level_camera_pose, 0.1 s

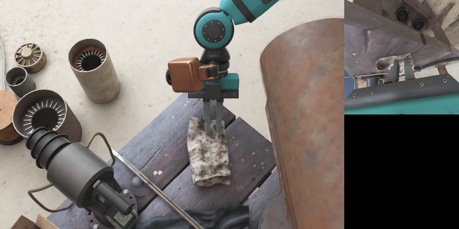R 13 937 417, -4 70 -72, 100 0 -5, 14. Camera 1555, -8 90 43, 100 9 0
R503734354496570428600500495014

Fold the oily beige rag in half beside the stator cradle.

R500735359506570429600500509014
